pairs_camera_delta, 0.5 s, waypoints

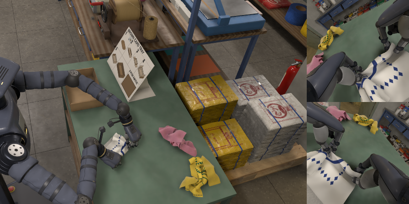R -203 313 1638, -7 50 86, 96 27 -8, 2, tips 16 35 125, 25 52 126, 7 52 126, -10 43 56, -22 41 51. L -130 242 1717, -19 71 68, -74 -56 38, 0, tips 16 -38 125, 25 -50 126, 2 -47 124, -10 -43 56, -22 -42 51. Base. Camera 2270, 11 -69 -72

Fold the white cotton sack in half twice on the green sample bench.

R: position x=+2 y=-4 z=-4 rotation rx=+0.0 ry=+0.0 rz=-0.1 grip=+58 thumb thumb_x=-1 thumb_y=-26 thumb_z=+0 index index_x=-1 index_y=+32 index_z=-1 middle middle_x=-1 middle_y=+32 middle_z=-1 ring ring_x=+0 ring_y=-2 ring_z=+8 little little_x=+1 little_y=-2 little_z=+7 | L: position x=+0 y=+0 z=+1 rotation rx=+0.0 ry=+0.1 rz=+0.0 thumb thumb_x=+2 thumb_y=-25 thumb_z=-11 index index_x=-5 index_y=+13 index_z=-5 middle middle_x=+2 middle_y=+8 middle_z=-5 ring ring_x=+0 ring_y=+0 ring_z=+0 little little_x=+1 little_y=+1 little_z=+1
